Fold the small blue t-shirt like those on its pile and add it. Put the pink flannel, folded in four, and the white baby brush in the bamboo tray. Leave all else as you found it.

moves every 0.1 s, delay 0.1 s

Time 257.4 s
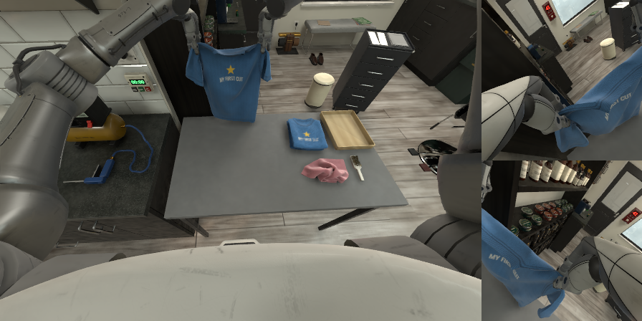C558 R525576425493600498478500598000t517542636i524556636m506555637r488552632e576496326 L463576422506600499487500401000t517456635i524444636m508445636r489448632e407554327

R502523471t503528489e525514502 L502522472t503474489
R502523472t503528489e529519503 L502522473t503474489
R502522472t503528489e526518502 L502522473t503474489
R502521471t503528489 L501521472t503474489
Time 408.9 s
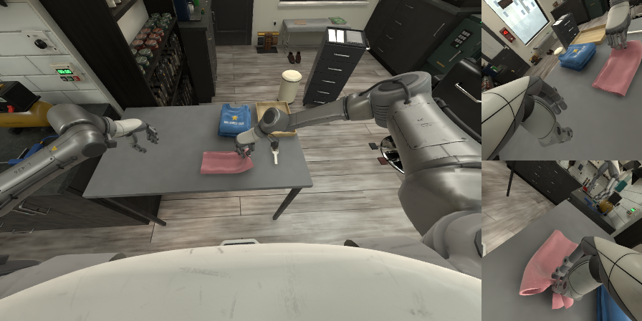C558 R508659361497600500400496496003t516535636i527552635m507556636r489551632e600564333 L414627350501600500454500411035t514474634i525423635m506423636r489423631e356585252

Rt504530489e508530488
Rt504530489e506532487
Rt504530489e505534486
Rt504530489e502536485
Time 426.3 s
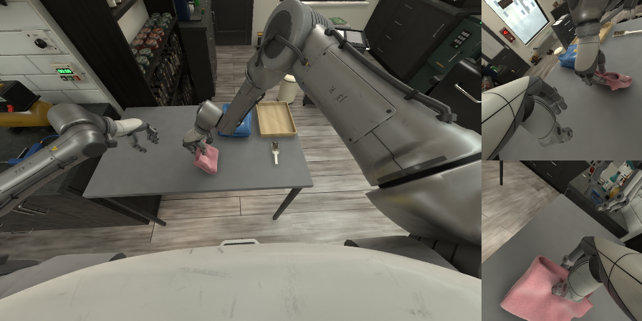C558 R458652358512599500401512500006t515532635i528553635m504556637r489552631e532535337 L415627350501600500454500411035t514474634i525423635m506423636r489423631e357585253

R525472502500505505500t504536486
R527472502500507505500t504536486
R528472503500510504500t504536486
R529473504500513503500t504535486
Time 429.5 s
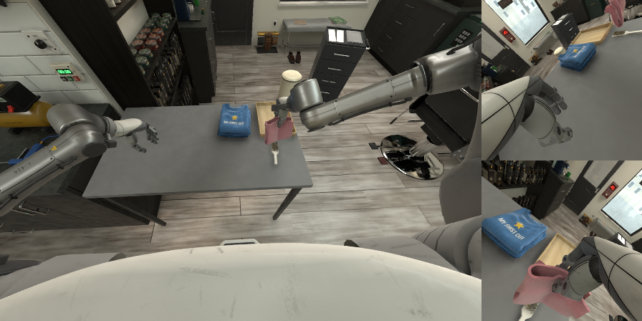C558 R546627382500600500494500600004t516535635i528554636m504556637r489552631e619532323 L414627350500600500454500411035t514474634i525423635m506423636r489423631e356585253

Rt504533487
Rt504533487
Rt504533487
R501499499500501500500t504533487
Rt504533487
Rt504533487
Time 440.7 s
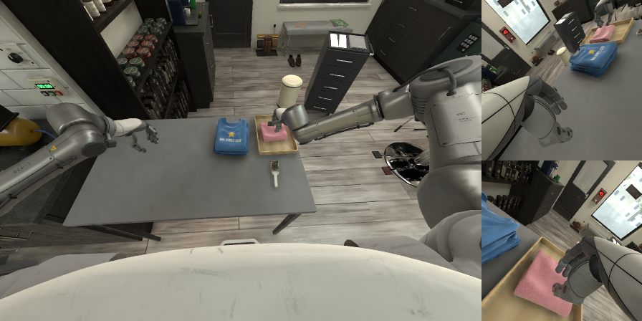C558 R549651397500599513495487599020t516534633i525570635m506571635r489573631e614555327 L414627350501600500454500411035t514474634i525423635m506423636r489423631e356585253

R501515489505496501500e505518494
R501518493504497501500e500519497
R501519496e500517497
R501517498501499500500
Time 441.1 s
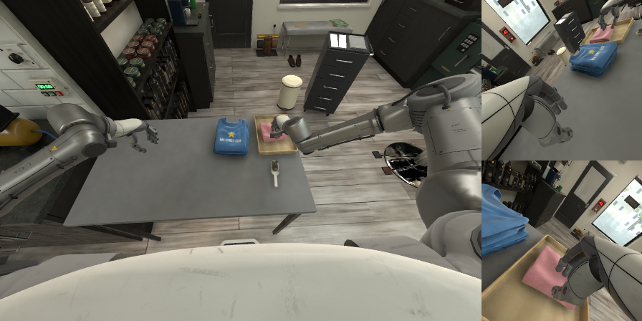C558 R549658393498598520489480597027t515529634i525572635m506572635r489573631e617562324 L414627350500600500454500411035t514474634i525423635m506423636r489423631e356585253

R500515498
R500513498
R501509499
R501505499
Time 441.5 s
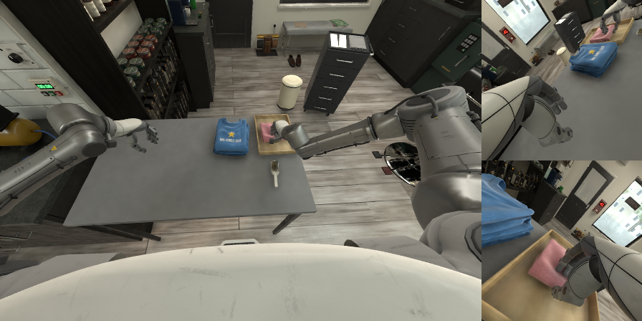C558 R549664392498598520488479597027t515529634i525572635m506572635r489573631e616568324 L414627350500600500454500411035t514474634i525423635m506423636r489423631e356585253

hold
hold
R501500500t500501500i500498500m500498500r500498500
R501501501t501504500i500495500m500495500r500495500
R500501502r500495500
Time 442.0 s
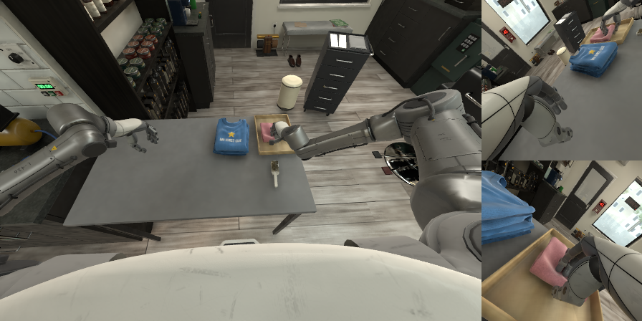C558 R549666393498598521488479597027t515529634i525572635m506572635r489573631e616569324 L414627350500600500454500411035t514474634i525423635m506423636r489423631e356585253

Rt501504500i500495500m500495500r500495500
R501501501t500503500i500495500m500495500r500495500
R501501501t500503500i500495500m500495500r500495500
Rt501503501i500494500m500495500r500495500
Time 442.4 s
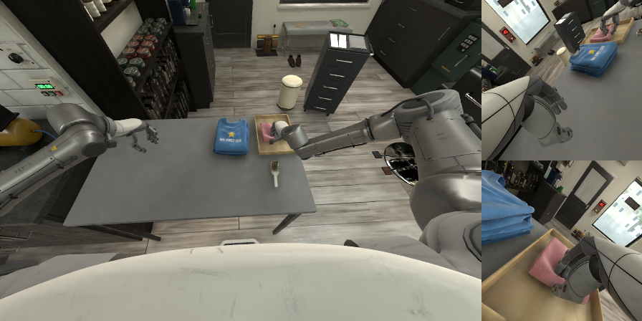C558 R549666394498598521488479597017t516534634i525566636m506567635r489566632e616569324 L414627350500600500454500411035t514474634i525423635m506423636r489423631e356585253

R500501500t501504500i499494500m500495500r500494500
R500501501t501506500i499493500m500494500r500494500
R501501501t501507499i500492499m500494499r500494499
Rt501508499i500491498m500493499r500493499
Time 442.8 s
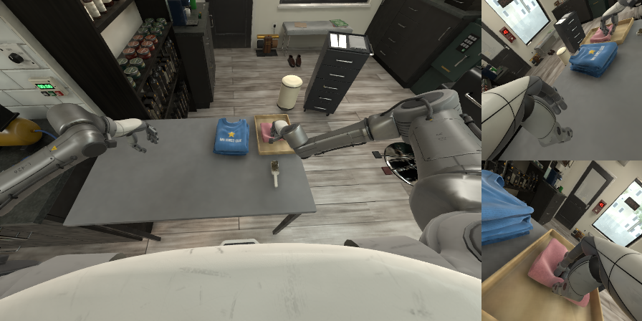C558 R549666395498598521488479597011t516535635i525561637m506562636r489560632e615569324 L414627350500600500454500411035t514474634i525423635m506423636r489423631e356585253

R501502499t501503499i500491498m500498499r500494499
Rt502513496i498492497m500496498r500495500
Rt503522493i497489495m500494497r500496500
Rt504529490i496486494m499492497
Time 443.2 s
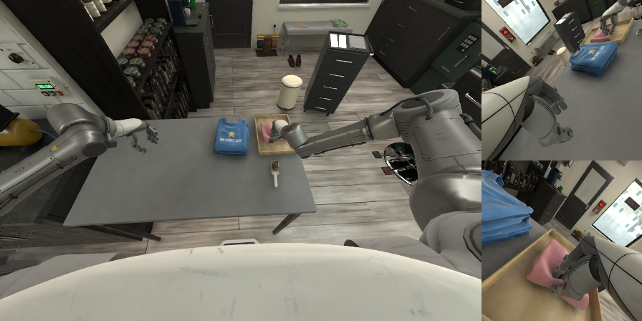C558 R549665395498598521488479597007t516535635i526556636m507560636r489554632e615569324 L414627350500600500454500411035t514474634i525423635m506423636r489423631e356585253

Rt503528490
Rt503527490
Rt503526490m500492496
Rt503526490
R500500499t503526490
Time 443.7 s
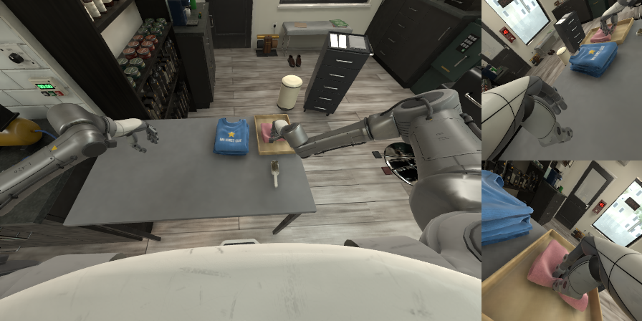C558 R549665395498598521488479597004t516538635i526556636m506559636r489553632e615569324 L414627350500600500454500411035t514474634i525423635m506423636r489423631e356585253

R500497499t503526490i495485494
R500493500t503526490
R500489501t503526490e500491502
R500486501t503525490e499489503
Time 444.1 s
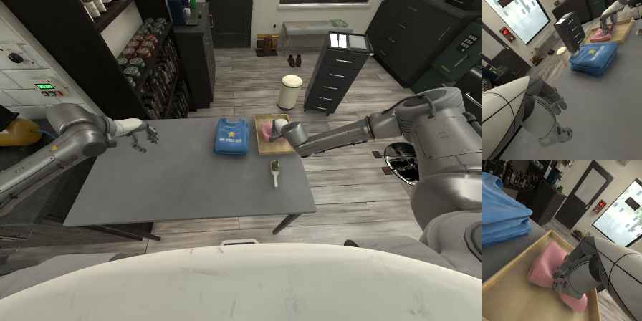C558 R549664395498598521488479597003t517539635i524557636m507559636r489552632e616568324 L414627350500600500454500411035t514474634i525423635m506423636r489423631e356585253

R500485502501501500500t503525490e499489503
R500484503501502500500t503525490e498492503
R500485503501502500500t503525490e498491503
R501485504501502500500t503525490
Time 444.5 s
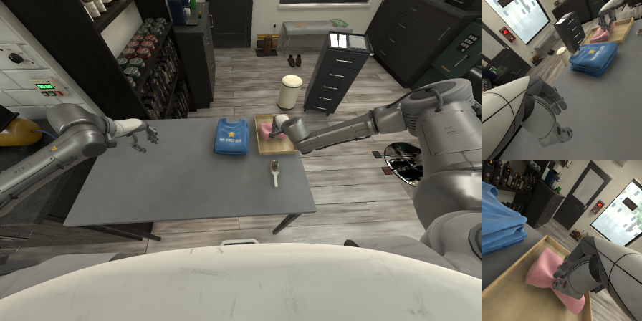C558 R548658396498598521490478597002t517539635i523557636m507559635r489551632e616564325 L414627350500600500454500411035t514474634i525423635m506423636r489423631e356586253

R501485504501502500500t503525490
R500485504501502501500t503525490
R500485505501502500500t503525490
R500487505501502500500t503525490
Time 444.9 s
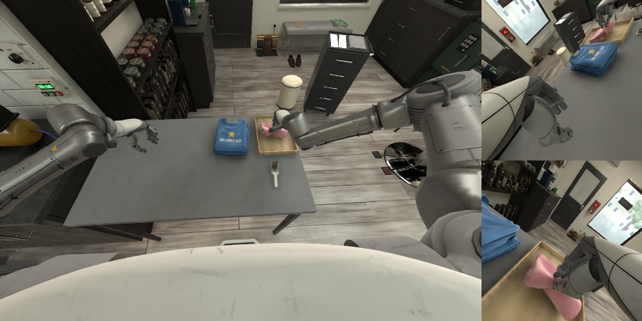C558 R549653398498597523493477597002t517539635i523557636m507558635r489551632e616560325 L414627350500600500454500411035t514474634i525423635m506423636r489423631e356585253

R500488504t503525490
R500491503501501500500t503525490
R500493502501501500500t503525490
R501496501t503525490
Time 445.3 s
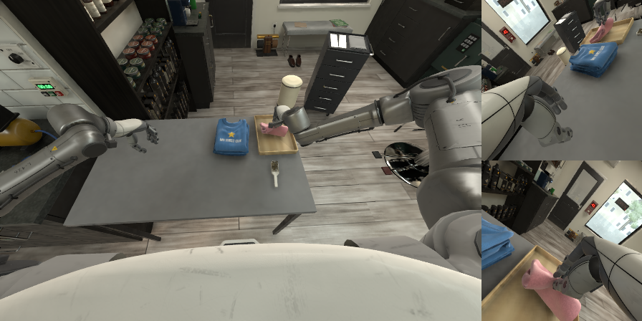C558 R548648401499597524495476597002t517540635i523557636m507559635r489551632e616558326 L414627350500600500454500411035t514474634i525423635m506423636r489423631e356585253

R501497500t503525490
Rt503525490
Rt503525490
Rt503525490
R501501498t503525490
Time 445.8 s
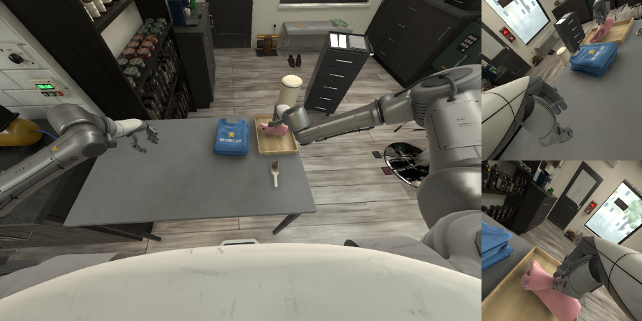C558 R548647401499597524495476597002t517540635i523557636m507559635r489551632e616557326 L414627350500600500454500411035t514474634i525423635m506423636r489423631e356585253

R501503496t503525490e497500502
R501506494499500500500t503525490
R501508493t503525490
R502511491499500500500t503525490
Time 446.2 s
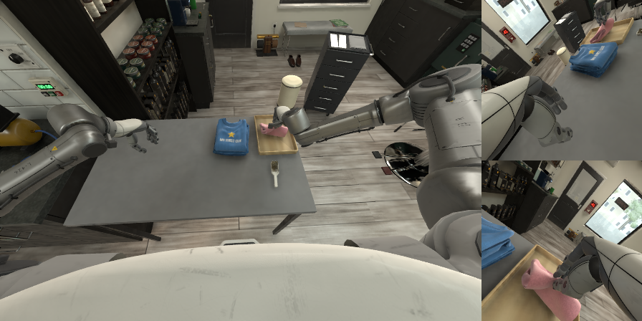C558 R549649400499597523495477597002t517540635i523557636m507559635r489551632e615557326 L414627350500600500454500411035t514474634i525423635m506423636r489423631e356585252

R502512491499500500500t503525490
R502513491498500500500t503525490
R501513491t503525490
R501512491498501500500t503525490i498484493
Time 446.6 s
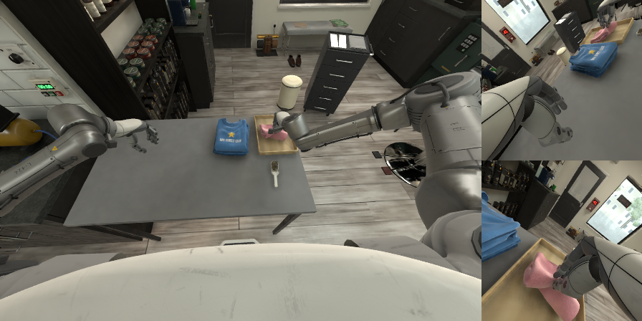C558 R549655396499598521495479598002t517540635i523557636m507558635r489551632e616561325 L414627350500600500454500411035t514474634i525423635m506423636r489423631e356586253

R502512490t503525490
R502512490498500500500t503525490
R501513491497500500500t503525490e496504502
R501512492497500500500t503525491
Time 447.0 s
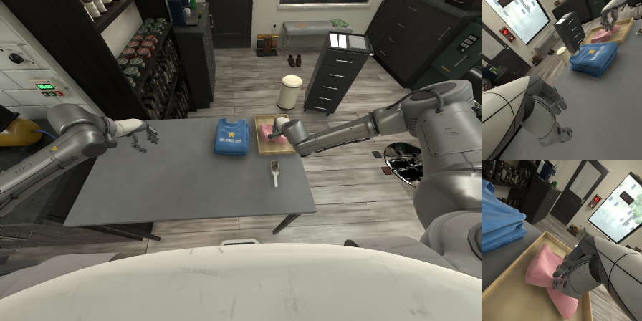C558 R549660392499598519495481598002t517540634i525557636m507559635r489551632e616564325 L414627350500600500454500411035t514474634i525423635m506423636r489423631e356586253

R501510493497500500500t503525491
R501508494497500500500t503525490
R501507495498500500500t503525490m499492496
Rt503525490
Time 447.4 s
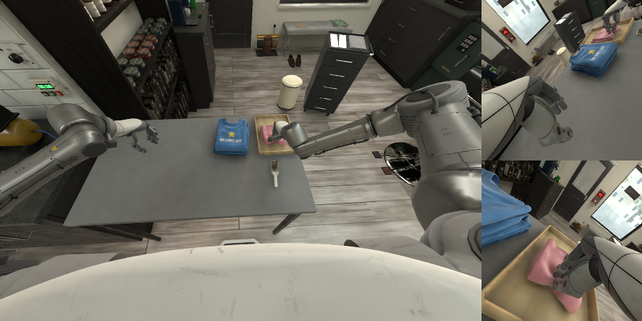C558 R549664390499599515495485599002t517540635i525557636m507559635r489551632e615565325 L414627350500600500454500411035t514474634i525423635m506423636r489423631e356585253

R501502498499500500500t503525490m500492497
R501502498t503525490
Rt503525490
Rt503524490
Rt502518493i498489496m499496498r500504500
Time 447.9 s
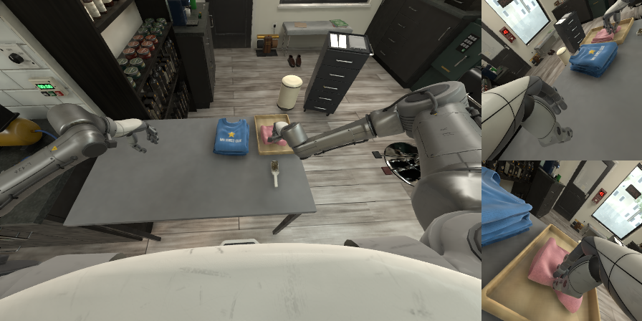C558 R550665390499599514496486599002t517540635i525557636m507559635r489551632e615566325 L414627350501600500454500411035t514474634i525423635m506423636r489423631e356585253

Rt500503498i500503499m499506500r500514501
R501501497t498489499i500515499m500513499r500520501
R501501497t498486500i500517500m500515500r500519500
R501500498t498485500i500516499m500514501
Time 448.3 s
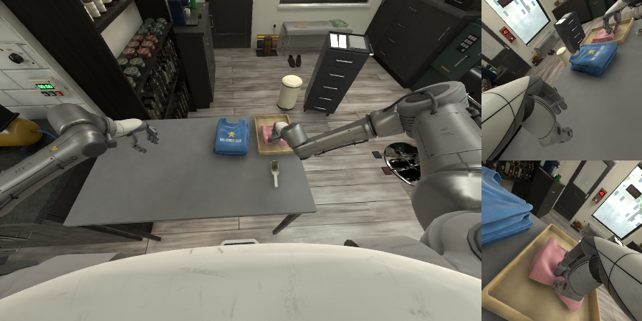C558 R549665389499599514495486599009t517538634i525562636m506564635r489564632e615566325 L414627350501600500454500411035t514474634i525423635m506423636r489423631e356585253

R501499498t499493500i500511499m500510501
R501499498t500499500i500507498
R501499498i500504499
R500499498i500502500
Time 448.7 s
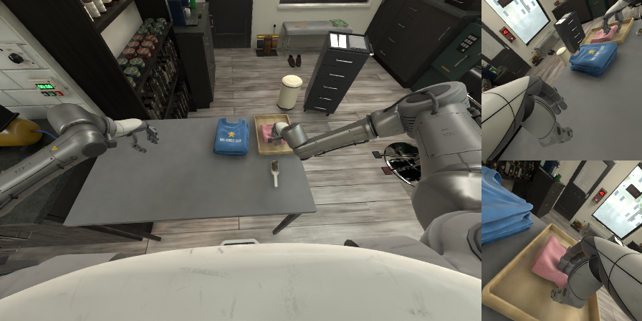C558 R550665389499599514495486599037t514525634i525579634m506579635r489575632e616566325 L414627350500600500454500411035t514474634i525423635m506423636r489423631e356585253

R500498498i500500501m500499500
R501494498i500499501
R501489499i500498501m500498500
R501481498499500500500i500496501m500497500e500484503
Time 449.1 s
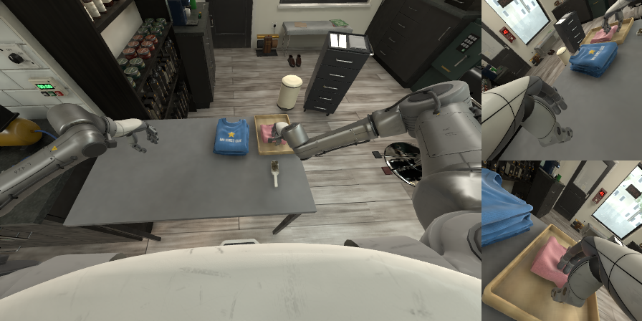C558 R549664388499599514495486599037t515526634i525579635m506579635r489575632e616565325 L414627350500600500454500411035t514474634i525423635m506423636r489423631e356585253

R501474498497499500500m500497500e500475504
R500470496495498500500i500497500
R500471493495497500500
R501480493497497499500
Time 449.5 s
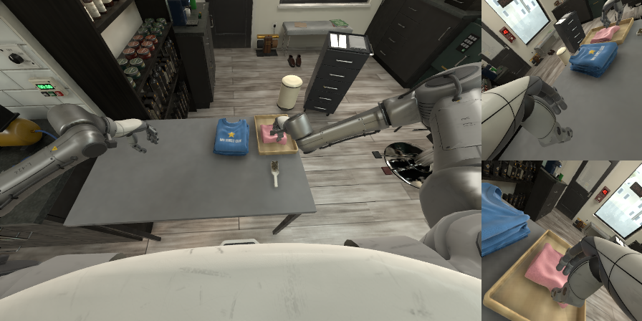C558 R550655387499599510494490599033t515526634i525576636m506576635r489575632e617556325 L414627350500600500454500411035t514474634i525423635m506423636r489423631e356586253

hold
hold
hold
hold
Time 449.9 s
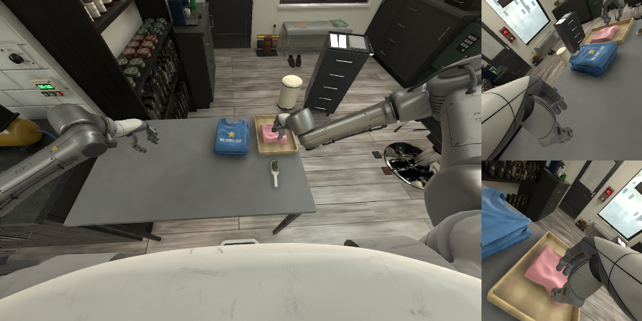C558 R550650386500600507492493599033t515526634i525575635m506575635r489575632e619551325 L414627350500600500454500411035t514474634i525423635m506423636r489423631e356586253

hold
R500497494499497500500t500499500i500501500m500501500r500502500
R500496490499493500500
R500495485499489500500
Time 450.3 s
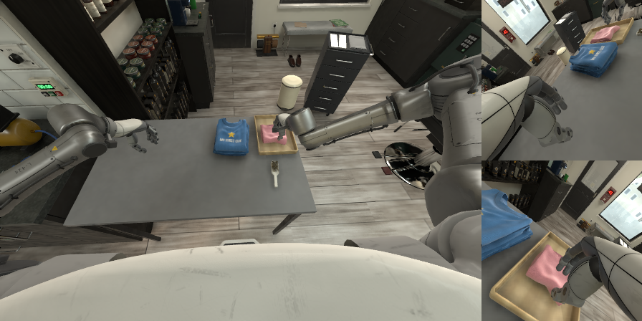C558 R550650385500600507490493599033t515526634i525575635m506575635r489576632e619551324 L414627350500600500454500411035t514474634i525423635m506423636r489423631e356586252

R500495480499486500500i500501500e510491493
R500494476499484500500
R500495475499482500500
R499496475498481500500
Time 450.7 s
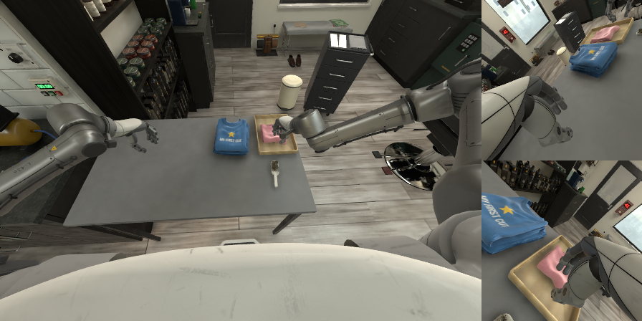C558 R549647376499600505468495595035t514525634i525576635m506576635r489577632e623547321 L414627350501600500454500411035t514474634i525423635m506423636r489423631e356585253

R499497474498481500500
R499498475499481500500
R498499475499481500500
R498500476498481500500
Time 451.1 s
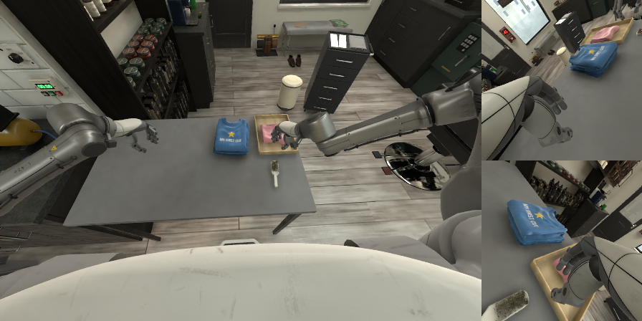C558 R548646366499600504443496582035t514525634i525577635m506576635r489577632e629545316 L414627350500600500454500411035t514474634i525423635m506423636r489423631e356585253

R498501477498481500500
R499502478499481500500
R499503478499481499500
R498504478499481499500
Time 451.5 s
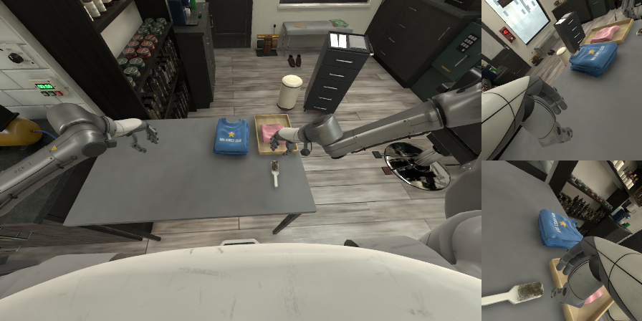C558 R547647356499600502423498564035t514525634i525577635m506576635r489577632e631543314 L414627350500600500454500411035t514474634i525423635m506423636r489423631e356585253

R497505478499481500500
R497506477499481500500
R498507476499481499500
R498508475499481499500
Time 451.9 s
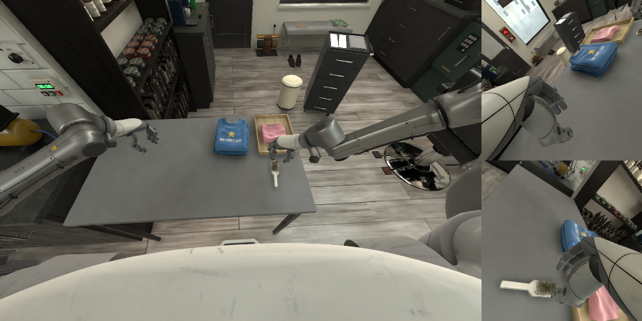C558 R546649348499600501410499543035t514525634i525577635m506576635r489577632e631542314 L414627350500600500454500411035t514474634i525423635m506423636r489423631e356585253

R498511473499481500500
R498516474499482500500
R498520476499484500500
R498519480499488500500
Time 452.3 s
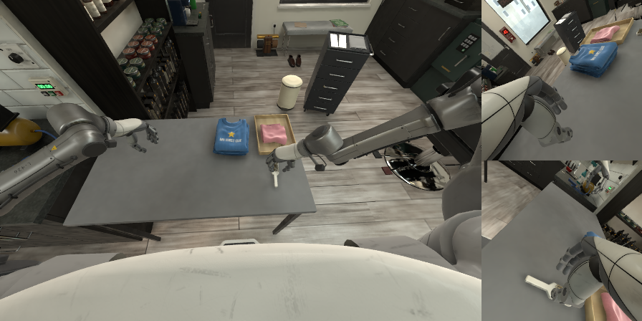C558 R545655337500600500401500514035t514525634i525577635m506576635r489577632e630544315 L414627350500600500454500411035t514474634i525423635m506423636r489423631e356585253

R499515485500491500500
R500508491
hold
hold
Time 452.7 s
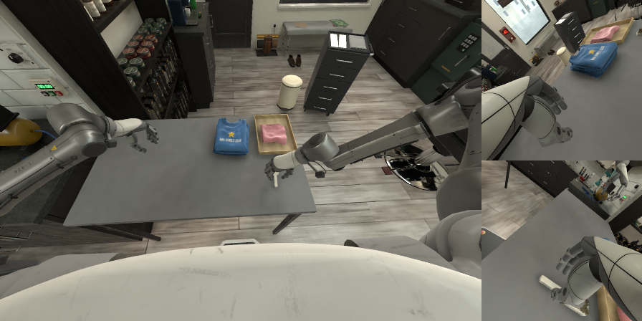C558 R545660332500600500400500504035t514525634i525577635m506576635r489577632e628549316 L414627350500600500454500411035t514474634i525423635m506423636r489423631e356585253

hold
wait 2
R500500500
hold
hold
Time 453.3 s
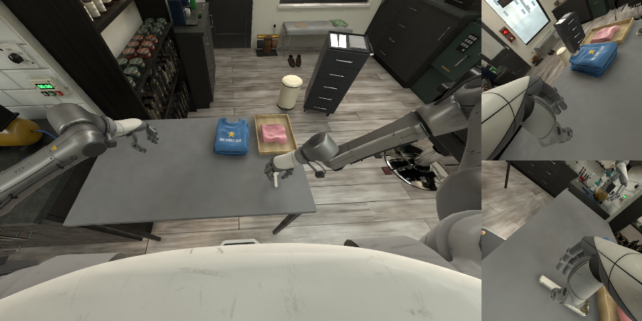C558 R544661332500600500400500504035t514525634i525577635m506576635r489577632e628549317 L414627350500600500454500411035t514474634i525423635m506423636r489423631e356585253

R500499499
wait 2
R500502499
R500505499
R501509499
R501511499
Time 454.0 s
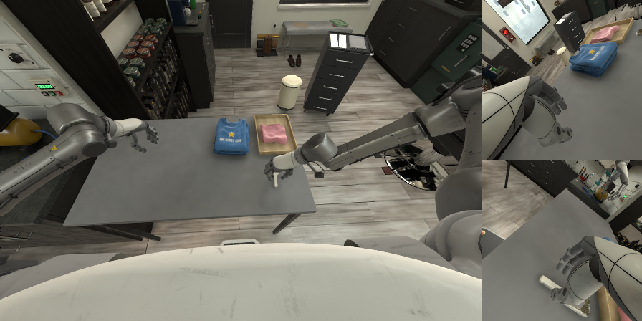C558 R544662332500600500400500504035t514525634i525577635m506576635r489577632e628550317 L414627350500600500454500411035t514474634i525423635m506423636r489423631e356585253

R500512499
R500512498
R500510498
R500507499
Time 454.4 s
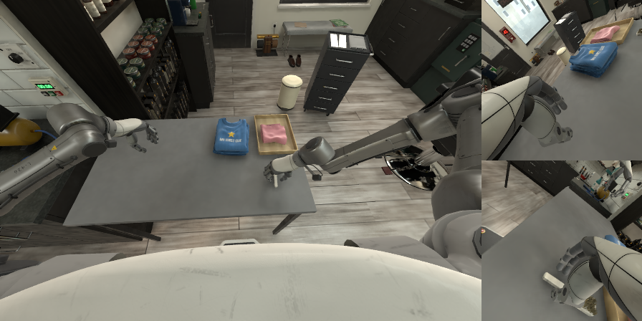C558 R544666332500600500400500504035t514525634i525577635m506576635r489577632e628555317 L414627350500600500454500411035t514474634i525423635m506423636r489423631e356585253

R500503499500500500500
R501501499
hold
hold
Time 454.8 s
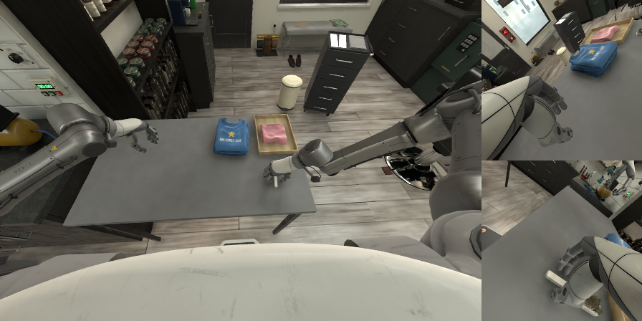C558 R544669332500600500400500504035t514525634i525577635m506576635r489577632e628557317 L414627350500600500454500411035t514474634i525423635m506423636r489423631e356585253

Rt500502500i500498500m500498500r500497500
Rt501505500i500495500m500495500r500494500
Ri500495500
Rt501504500i500495500m500495500r500494500
Rt501504500i500495500m500495500r500494500
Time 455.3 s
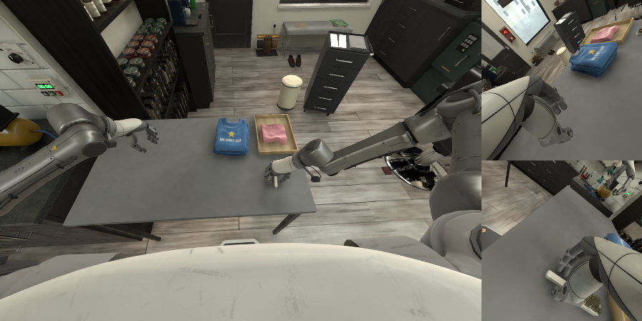C558 R544669332500600500400500504029t515528634i525573636m506573635r489573632e628557317 L414627350500600500454500411035t514474634i525423635m506423636r489423631e356585253

Ri500495500m500495500r500494500
Rt501504500i500495500m500495500r500494500
Rt501504500i500495500m500495500r500494500
Rt501504500i500495500m500495500r500494499
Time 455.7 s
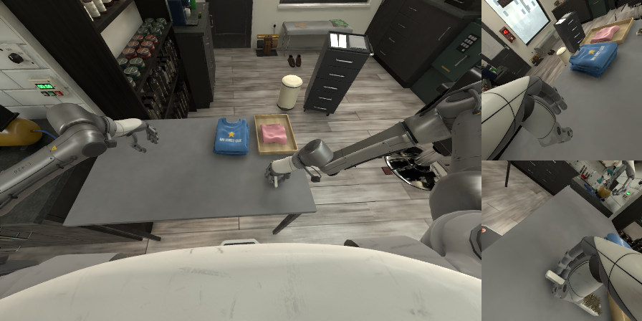C558 R544669332500600500400500504017t516533634i525566636m506566635r489565632e628557317 L414627350500600500454500411035t514474634i525423635m506423636r489423631e356585253

R500499499t501504500i500494500m500495500
Rt500499500i500499500m500495500r500500499
Rt500505499i500497499m500499500r500499500
Rt501513496i499494497m500499498r500499500
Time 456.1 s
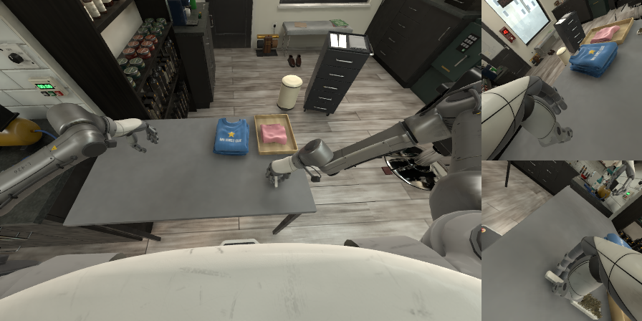C558 R544669332500600500400500504011t516535635i525562636m506562636r489560631e628557317 L414627350500600500454500411035t514474634i525423635m506423636r489423631e356585253

Rt502519494i499491497m500497498r500498499
Rt502519494i498491497m500496498r500497499
Rt502518494i498490496m500495497
Rt502517494r500498499
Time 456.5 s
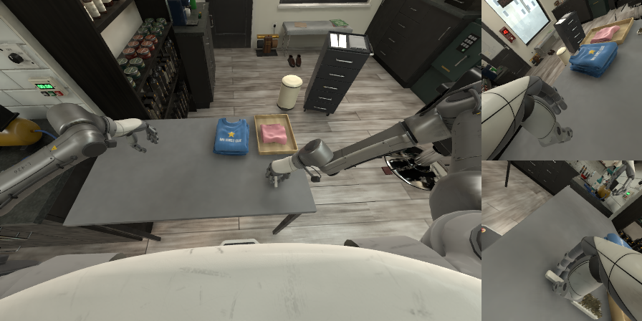C558 R544669332500600500400500504009t516536634i525562636m507562635r488560631e628557317 L414627350500600500454500411035t514474634i525423635m506423636r489423631e356585253

Rt502517494m500495498r500497499
Rt502517494
Rt502517494r500498499
Rt502517495m499495498
Rt501517495
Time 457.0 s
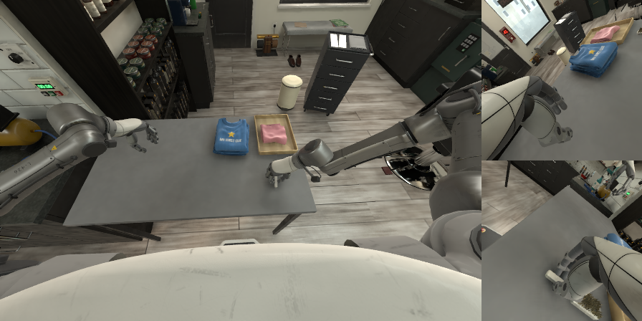C558 R544669332500600500400500504009t516536634i525562635m507561635r488560631e628557317 L414627350500600500454500411035t514474634i525423635m506423636r489423631e356585253

Rt501517495
Rt501518494
Rt501518494i499490497
Rt501518494
Rt501518494
